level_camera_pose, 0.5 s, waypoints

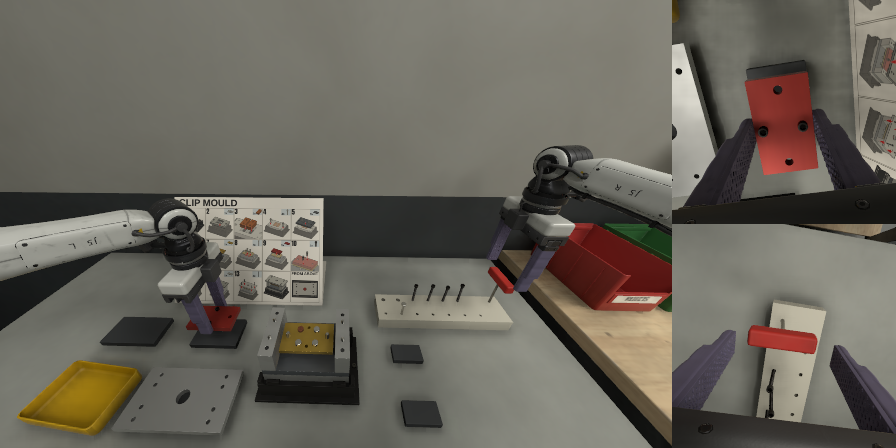R 412 374 409, 0 100 0, -1 0 -100, 97. L -286 453 339, -1 100 -1, 3 1 100, 58. Base. Camera 525, 0 51 86, 100 0 0
R603594352500600500499500400097 L428613335499600499503501600058 B500500500

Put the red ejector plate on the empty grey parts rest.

R603593352 L428624334500600500503500600048
